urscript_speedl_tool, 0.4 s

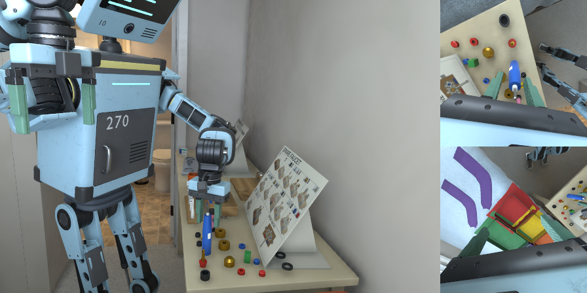R -269 85 511, 0 100 0, 46 0 89, 110. L -17 409 818, 0 100 0, -91 0 41, 44. Base. Camera 1317, 1 22 98, 100 -4 0

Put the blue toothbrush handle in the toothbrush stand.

speedl(in_tool([0.000, 0.000, 0.000, 0.00, 0.00, 0.00]), a=5) # right
rq_move(0) # right
speedl(in_tool([-0.001, 0.002, 0.013, 0.00, 0.00, 0.00]), a=5) # left
rq_move(153) # left
set_base([0.000, 0.000, 0.000])
